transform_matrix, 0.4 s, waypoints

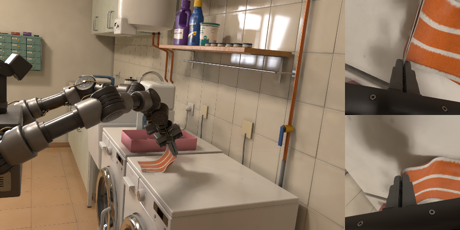R 750 -90 946, 47 19 -86, -88 3 -47, 3. L 760 52 946, 46 -19 -87, -88 4 -47, 3. Base. Camera 168 -1402 1375, 38 91 -18, 92 -38 8
right matrix: 0.060 -0.883 0.466 0.750 -0.981 0.034 0.191 -0.090 -0.184 -0.469 -0.864 0.946; gripper: 0.003
left matrix: -0.123 -0.881 0.457 0.760 -0.980 0.037 -0.194 0.052 0.154 -0.471 -0.868 0.946; gripper: 0.003
base: 0.000 0.000 0.000

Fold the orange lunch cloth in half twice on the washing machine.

right matrix: 0.060 -0.881 0.469 0.749 -0.981 0.035 0.190 -0.090 -0.184 -0.471 -0.863 0.945; gripper: 0.005
left matrix: -0.121 -0.881 0.458 0.759 -0.981 0.034 -0.193 0.053 0.154 -0.473 -0.868 0.946; gripper: 0.000
